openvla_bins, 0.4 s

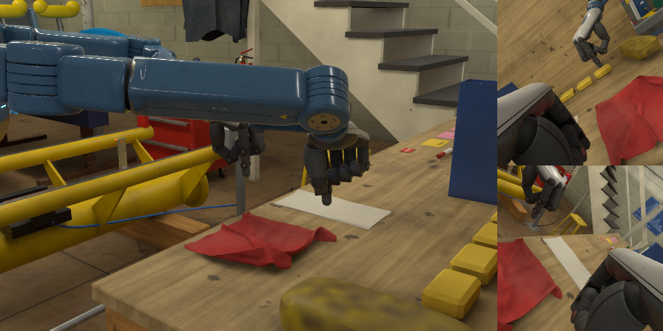R 155 64 1010, 12 90 42, 25 -44 86, 0, tips 33 66 116, 24 73 178, 9 61 110, -14 56 98, -33 54 90. L -8 10 1290, 28 96 8, -78 18 59, 0, tips 30 -63 114, 24 -68 177, 9 -62 105, -14 -57 94, -31 -55 85. Camera 1345, -1 -96 -28

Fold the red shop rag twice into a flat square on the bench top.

120 136 127 132 141 130 0 127 128 126 128 126 127 128 128 128 128 128 126 128 128 124 126 140 108 124 139 126 0 128 128 128 128 128 128 128 128 128 128 128 128 128 128 128
